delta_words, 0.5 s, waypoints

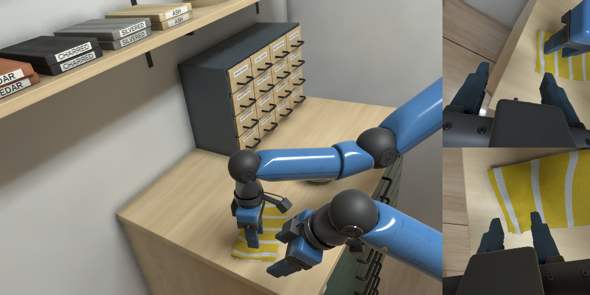R -16 671 644, 0 100 1, 30 -2 95, 38. L 31 585 506, -53 77 36, 35 -19 92, 70. Camera 1633, -8 52 85, 99 15 0

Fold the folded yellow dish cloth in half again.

R left 1 down 3 near 3 tipaway 0 L away 1
